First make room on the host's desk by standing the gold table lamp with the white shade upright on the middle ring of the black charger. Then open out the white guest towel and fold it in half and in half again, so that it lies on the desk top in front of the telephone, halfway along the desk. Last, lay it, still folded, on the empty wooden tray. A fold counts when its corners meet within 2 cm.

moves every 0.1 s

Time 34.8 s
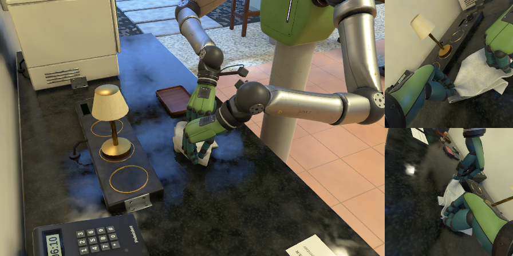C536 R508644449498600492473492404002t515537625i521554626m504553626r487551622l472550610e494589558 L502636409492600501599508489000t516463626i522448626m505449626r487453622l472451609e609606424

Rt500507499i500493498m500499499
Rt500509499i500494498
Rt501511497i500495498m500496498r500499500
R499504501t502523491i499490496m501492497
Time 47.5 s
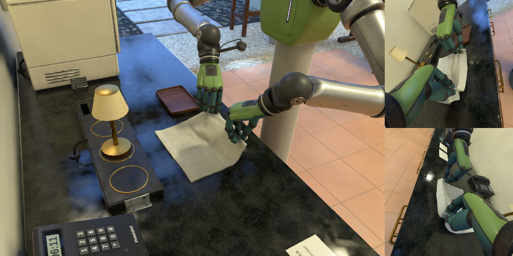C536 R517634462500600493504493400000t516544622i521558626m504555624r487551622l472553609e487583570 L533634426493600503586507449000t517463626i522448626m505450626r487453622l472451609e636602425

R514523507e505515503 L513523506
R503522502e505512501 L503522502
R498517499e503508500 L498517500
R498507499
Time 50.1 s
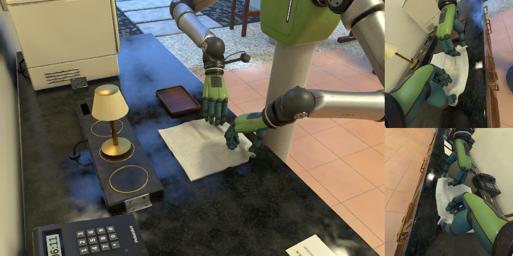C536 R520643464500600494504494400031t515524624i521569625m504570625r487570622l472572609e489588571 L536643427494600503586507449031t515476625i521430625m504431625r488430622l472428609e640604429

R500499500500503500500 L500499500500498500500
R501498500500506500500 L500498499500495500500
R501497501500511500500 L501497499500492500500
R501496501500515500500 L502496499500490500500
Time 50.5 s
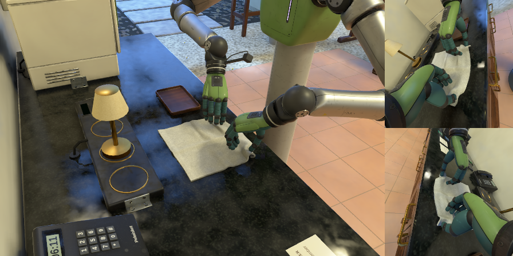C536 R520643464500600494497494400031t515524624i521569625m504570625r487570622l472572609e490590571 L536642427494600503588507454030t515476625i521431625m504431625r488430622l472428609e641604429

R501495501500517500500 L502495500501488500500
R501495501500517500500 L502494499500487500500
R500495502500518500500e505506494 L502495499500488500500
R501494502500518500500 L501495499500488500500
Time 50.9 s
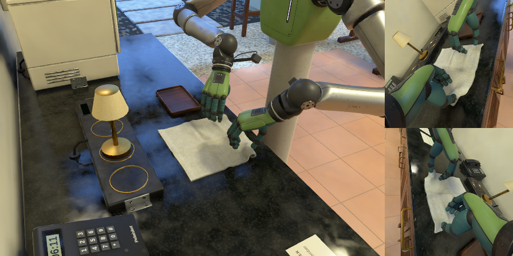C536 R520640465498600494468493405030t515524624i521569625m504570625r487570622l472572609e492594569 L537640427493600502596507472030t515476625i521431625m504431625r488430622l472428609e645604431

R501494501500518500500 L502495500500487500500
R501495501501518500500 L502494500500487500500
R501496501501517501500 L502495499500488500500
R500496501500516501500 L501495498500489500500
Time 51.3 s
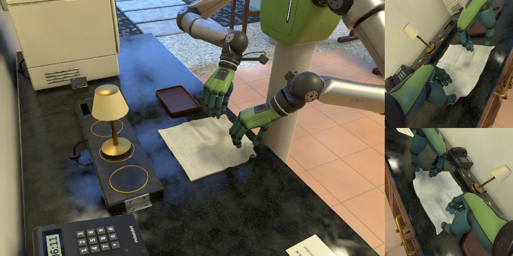C536 R521638466497600495444494417030t515524624i521569625m504570625r487570622l472572609e496597565 L538637426493600501599507491030t515476625i521431625m504431625r488430622l472428609e647606433

R501496501500512500500 L501497500500491500500
R501497501501508500500 L501498500500494500500
R500499500501504500500
hold
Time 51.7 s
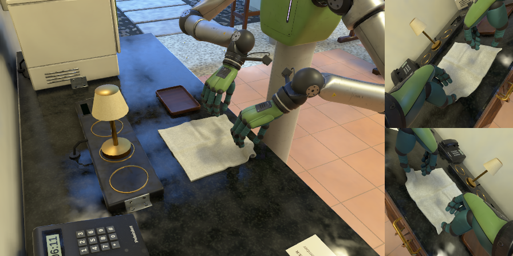C536 R521637466496600495434494425030t515524624i521569625m504570625r487570622l472572609e498598562 L539637426493600500600507501030t515476625i521431625m504431625r488430622l472428609e648607435

hold
hold
R492501495e497495499 L492500497
R483501489e496493498 L482501493
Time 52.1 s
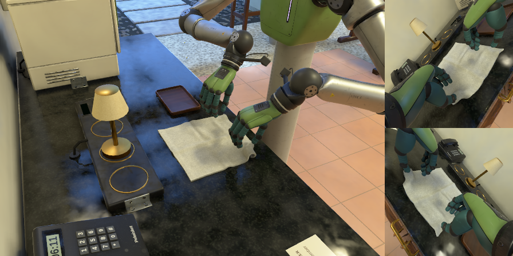C536 R518637464496600496434494426030t515524624i521569625m504570625r487570622l472572609e498598562 L536637425493600500600507501030t515476625i521431625m504431625r488430622l472428609e647607434

R472502483e497493496 L471502488
R465502478e498492494 L463502485
R460502476e499491492 L459502483
R459502475e499488489 L457502483
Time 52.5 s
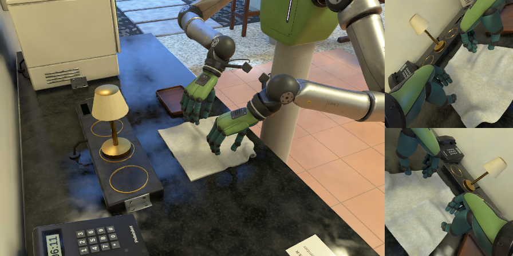C536 R503638455496600496433495425030t515524624i521569625m504570625r487570622l472572609e497594559 L520638418493600500600507500030t515476625i521431625m504431625r488430622l472428609e631609429

R460503476e497479486 L458502484
R462503477499500501500e498480485 L460502484
R471506482e503491488 L470506488
R483511489e505500492 L482511493
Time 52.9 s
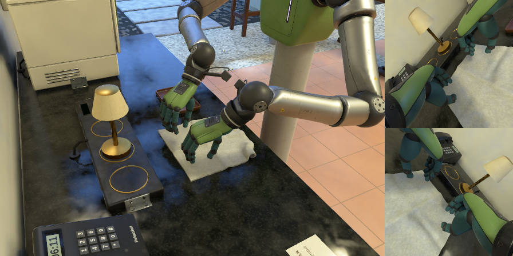C536 R488640446496600496434494425030t515524624i521569625m504570625r487570622l472572609e497587553 L505640413493600501600507500030t515476625i521431625m504431625r488430622l472428609e613612428

R493515495 L492514497
R498516499 L498515499
R500510500 L501510500
hold
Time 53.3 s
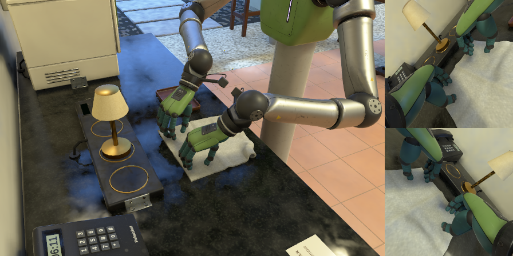C536 R487644446496600495434494425030t514524624i521569625m504570625r487570622l472572609e499589552 L504645412493600500600507500030t515476625i521431625m504431625r488430622l472428609e611613430

hold
Lt500500499
R499505501t501501500 L498501500
R493504500 L493501499
R487502499 L487501498
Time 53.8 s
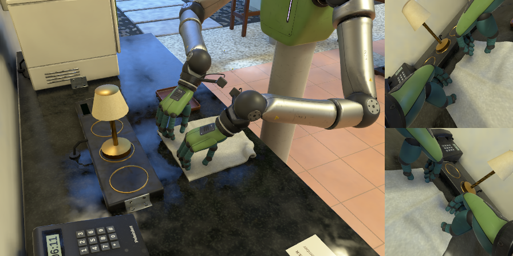C536 R486644445496600496434494425031t516524624i521569625m504570625r487570622l472572609e499589552 L502645412493600500600507500030t515476624i521431625m504431625r488430622l472428609e610613430

R483502499 L483502498
R482501499 L482501498
R482501499 L483501498t501498500i500501500m500501500r500505500l500504500
R482501498t499501501 L484501499t501493499i500503499m500502499r500506500l500505500
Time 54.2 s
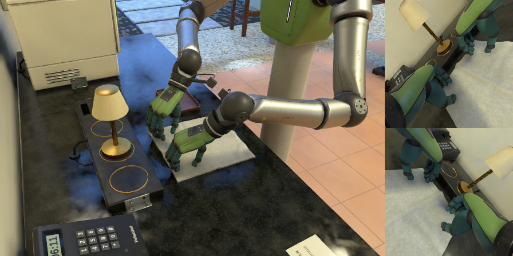C536 R479644445496600496434494425030t516524624i521569625m504570625r487570622l472572609e498588551 L494645411493600500600507500030t515476624i521431625m504431625r488432622l472430609e602613431

R483501498 L484501498t501490498i500504499m500503499
R484501499 L485501498t501492499l500503500
R490501500t499501500 L491500499t499505501i500497501m500498501r500495500l500496500
L497499500t499510502l500495500
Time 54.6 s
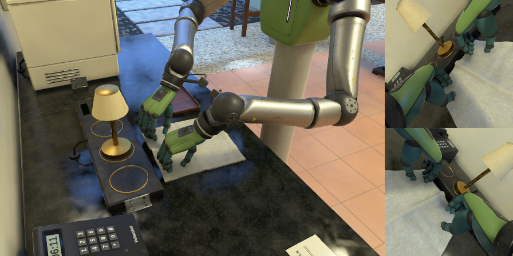C536 R474644444496600496434494425030t516525625i521569625m504570625r487570622l472572609e499587550 L490645411493600500600507500020t516469623i521434624m504433625r488435622l472433609e597613431

R499501500 Lt499511502i500497501
Rt498501499 Lt500508501
Lt500505501
Rt499500499
hold
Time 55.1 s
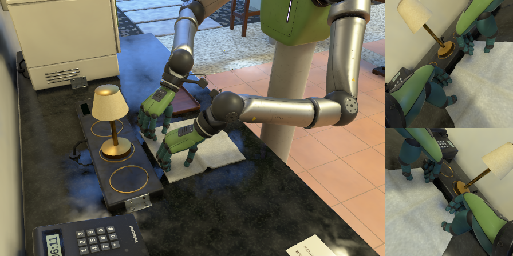C536 R473644444496600496434494425029t515525624i521569625m504570625r487570622l472572609e499587550 L489645411493600500600507500033t515478625i521431625m504431625r488430622l472428609e596613431

Lt500501500
R500494500t499499500 L500494500
R500485500 L501483500t501500500
R506480504t500499500e490488506 L507477502t500499500
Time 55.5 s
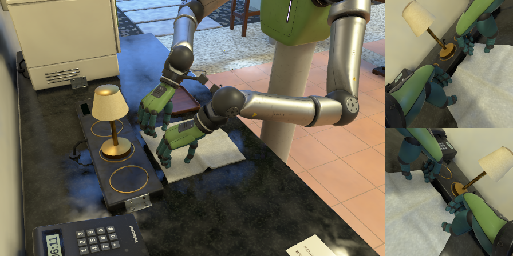C536 R474640444496600495433494426030t514525624i521569625m504570625r487570622l472572609e498586550 L490640411493600500600507500033t515479625i521431625m504431625r488430622l472428609e596612430

R515480510e487488511 L517478505t500497500
R528485516e488496517 L530485510
R539491522e490503519 L541491513
R545497526e493507519 L547497515
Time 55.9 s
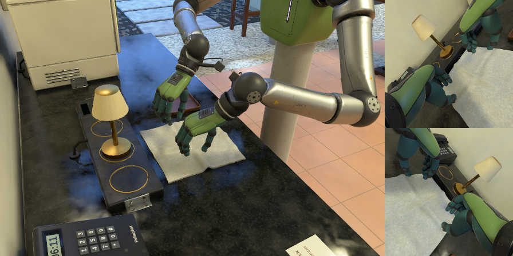C536 R487634452495600495434493426030t514524624i521569625m504570625r487570622l472572609e493583557 L504634415492600500600508501030t515476625i521431625m504431625r488430622l472428609e609611428

R545500526e496509516 L547500516
R546504526500501499500e499511513 L548504516
R544506525e501512510 L546506515
R537507521e502511507 L539506513500501499500
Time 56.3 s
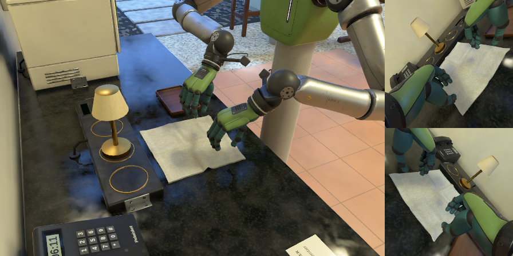C536 R506636463495600494433493426030t514524624i521569625m504570625r487570622l472572609e492588564 L525636422492600500600508500030t515476625i521431625m504431625r488430622l472428609e631609429

R529506516500501500500 L530505510
R517503510 L517504505
R507502504501500500500 L507502502
R501501500
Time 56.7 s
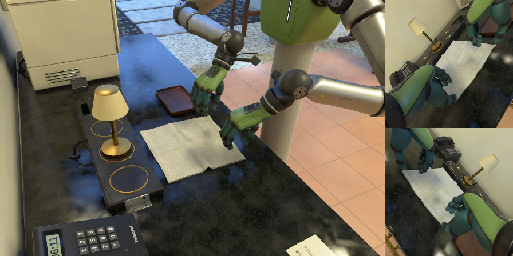C536 R512637467495600494432492427030t514524624i521569625m504570625r487570622l472572609e492591565 L531637424493600500600507500030t515476625i521431625m504431625r488430622l472428609e641607431

hold
hold
R500506500 L500506499
R499515500499499500500 L500515497
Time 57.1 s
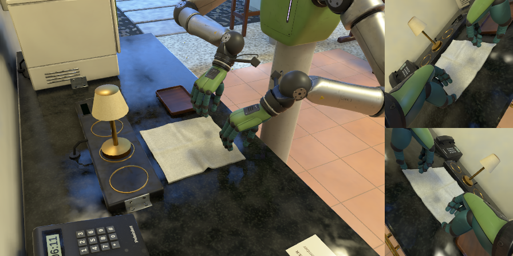C536 R512639467495600495432493427030t514524624i521569625m504570625r487570622l472572609e493591565 L531639424493600500600507500030t515476625i521431625m504431625r488430622l472428609e641607431

R499519500 L500519497
R499517500 L500518499
R500512500 L500512499
R500505500
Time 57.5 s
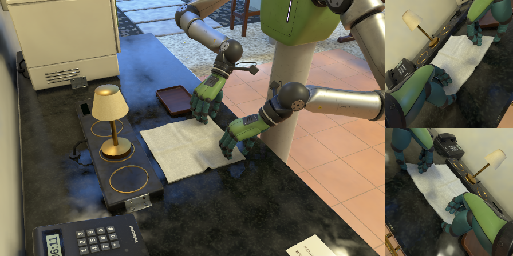C536 R512644466495600494433492426030t514524624i521569625m504570625r487570622l472572609e494595566 L531645423493600500600507500030t515476625i521431625m504431625r488430622l472428609e641609433

Rt501500501 L500501500
Rt501501500i500499500r500497500l500497500
Rt501505499i500497499m500498499r500494500l500494500
Rt501507498i500496499 L500501500
Rt501506499 L500503500
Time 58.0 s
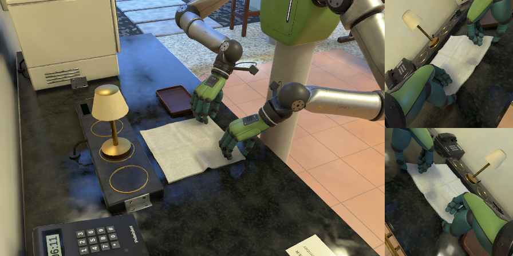C536 R512645466495600494433492426026t515527623i521567625m504568624r487565622l472567610e494595566 L531645423493600500600507500030t515476625i521431625m504431625r488430622l472428609e641609433

R499503500 L500504500
hold
R500503500t500499501r500499500 L500505500
Rt500498501i500500501m500500501l500499500
Lt500500499
Rt500497501m500499501r500499500
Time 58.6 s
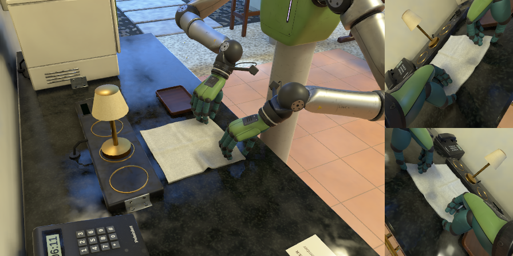C536 R512645466495600494433492426022t515530623i521566625m504567625r487563622l472565609e494595566 L531645423493600500600507500030t515476624i521431625m504431625r488430622l472428609e641609433

Rt500498501r500498500l500498500 Lt500498500i500501500m500501500r500502499l500501500
Rt501507499i500495499m500496500 L500504500t500496500i500505500m500505500r500506499l500505500
Rt502519494i500489497m500493498
Rt504530488i500483494m501490497r500498500l500499500 Lt500496500i500505500m500505500l500505500
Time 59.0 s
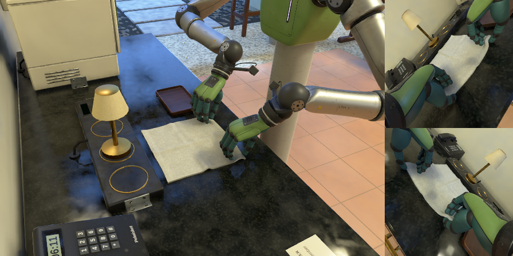C536 R512645466495600494433492426005t516541621i521559624m504562624r487561622l472563609e494595566 L531645423493600500600507500026t515476624i521435625m504435626r488435621l472433609e641609433

Rt503525489i500485495m501491497r500497500l500498500 Lt500495500i500505500m500506500r500504500l500505500
R500503501t502518492l500497500 Li500505500r500504500l500505500
R500504500t502518491i499486495m500495498r500497500l500497500 Lt500495500i500506500m500506500l500505500
R500504500t502519491i499485495m500495499l501497500 Lt500494500i500506500m500506500r500504500l500505500
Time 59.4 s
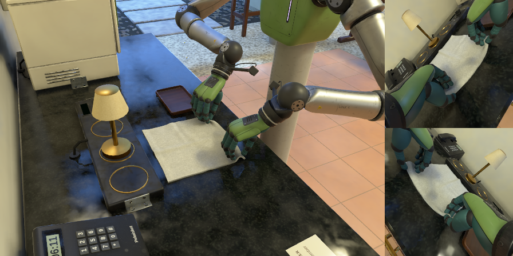C536 R512645466495600493433491426000t517544620i521559624m504558623r487558622l472560609e494595566 L531645423493600500600507500018t515473625i521440626m504440626r488440621l472439609e641609433

Rm500494499r500497500l501497500 L500504499t500493500i500506500m500506500r500504500l500505500
Rt502520491i499484495 Lt500493499i500507499m500506499r500504500l500505500
Rt502521490i498484494m500494498r500498500l500498500 Lt500493499i500507499m500507499r500504500l500505500
Ri498483494m500493498r500498500l500498500 Lt500494499i500507499m500506499r500504500l500505500
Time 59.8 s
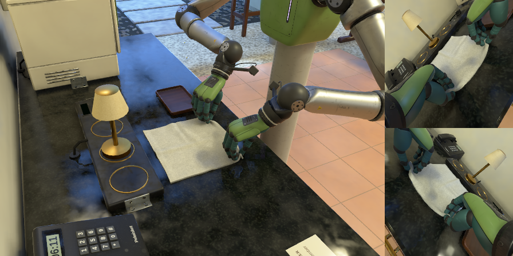C536 R512645466495600493433491426000t517544621i521559625m504556624r487555622l473557610e494595566 L531645423493600500600507500006t515467624i521447626m504447626r488445621l472445609e641609433

Rt502522489r500498500l500498500 Lt500495500i500506499m500506500r500504500l500505500
Ri499482493r500498500l500498500 L501504500t500494500i500506499m500501500r500504500l500505500
Rt502523488i499482493m500493497r500498500l500498500 L501505500t500495499r500504500
R499504501t502524488 Lt501487496i499508497m500505497r500506500
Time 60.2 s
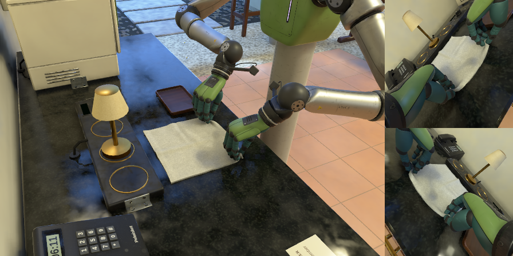C536 R512645466495600493433491426000t516543621i520558625m504555624r487553622l473555610e494595566 L531645423492600499600508500003t515466625i522450626m504447626r488449621l472450609e641609433

Lt503475490i498514494m501510496
Rt503524488i500481493m501493497r500499500 Lt505464483i497519491m501513494r500503500
Rm501492497l500499500
Rt502525487r500499500 Lt504463483
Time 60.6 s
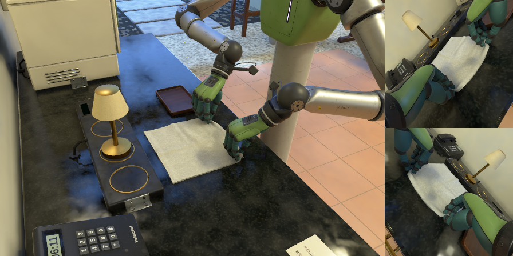C536 R511645466494600493433491426000t518543622i525557626m504554624r487552622l472554610e494595566 L531645423493600500600507499000t514465625i522450625m503450625r488453621l472451609e641609433

Ri496481492r500499500l500498500 Li497519491
R501505501501500500500m500493497r500498500 Lt505464483i497520490
hold
Rt502525487m501493497
hold
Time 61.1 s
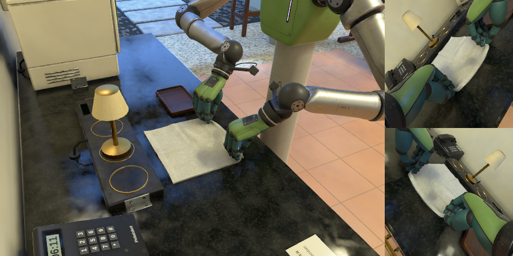C536 R512645466494600493433491426000t517544622i523557626m503553624r487550622l472552610e494595566 L531645423493600500600507500000t515464625i522450626m502450625r488453621l472451609e641609433

hold
R502495502t502525487 L503495500
R505484503 L506484502
R508469503501500500500i496480492 L508468504500499500500
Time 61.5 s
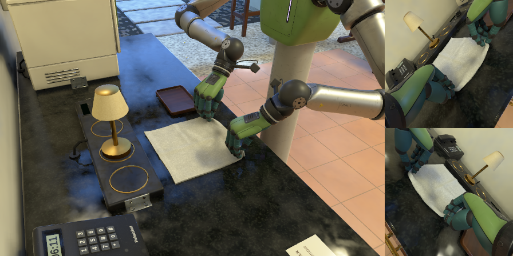C536 R513642467494600494433492426000t517544622i523558626m504554624r487550622l472552610e494594566 L532642424493600500600507500000t515464625i522450626m502450625r488453621l472451609e642608432

R510458503t502525487e493481492 L510457506
R511452503502499499500i498479491e493476489 L511452506
R511451503l500499500e494477488 L511451506
R509451502t503526487e496477488 L508450504501500499500
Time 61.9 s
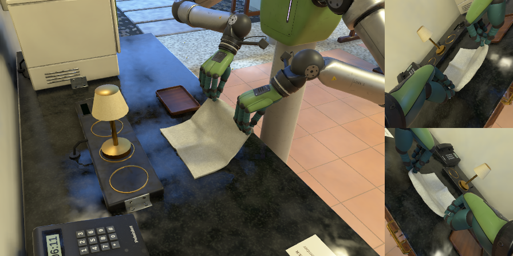C536 R517625468495600495433493426000t517544622i519558626m504553624r487550622l472552610e491586562 L536625426493600499600507501000t515464625i522450626m502450625r488453621l472451609e645600428

R505450501501500500500m500492497e496476488 L505450503
R501450499r500499500e497475489 L502451501
R498451498i499477490m500491496e497474490 L498452499
R492455496t502526486l500499500e497475493 L491456496
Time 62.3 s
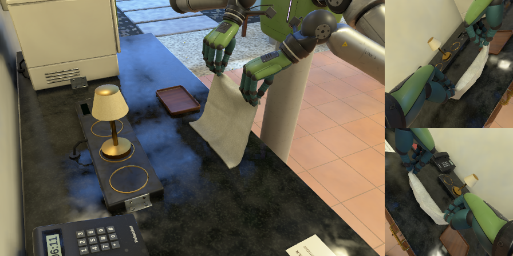C536 R518600468496600496433494426000t518545622i521559626m503553625r487549622l472551610e490575557 L537600427493600500600507501000t515464625i522450626m502450625r488453621l472451609e641589420

R484466492r500499500e497479496 L484466493
R474491487 L475491488e478483487
R466517485 L467516484m502511495e472507495
R463532484 L463530483
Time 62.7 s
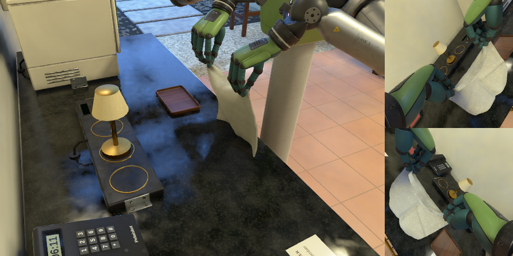C536 R508595463496600497434495425000t520546622i524558627m503551624r487548622l472550610e488571558 L527595422494600501600506501000t515464625i522450626m502451625r488453621l472451609e631583414

R466535485 L465534484t505464483
R468536486 L467536485i497521490
R467537486 L467537485
R467538486 L467537486499499501500
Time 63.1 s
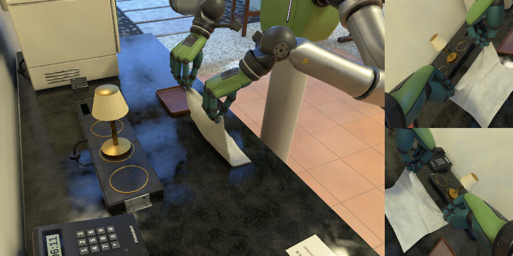C536 R493611457496600497433495426000t520546622i524558627m503551624r487548622l472550610e489577559 L512611415494600501600506501000t515464625i521449626m502451626r488453621l472451609e618593416

R470537487 L470535487i497522489
R476531489e504509498 L475530489
R483522492 L483522492
R491511496 L491512496
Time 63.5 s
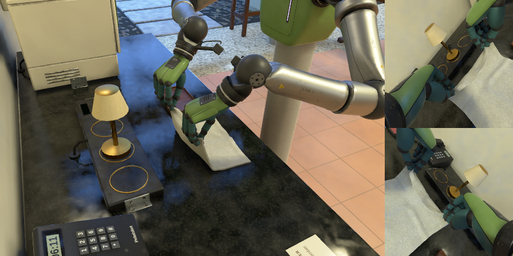C536 R483624452496600497433495426000t520546622i524558627m503551624r487548622l472550610e492581558 L501623410493600500600507501000t515464625i522449626m502451626r488453621l472451609e609599419

hold
hold
hold
hold
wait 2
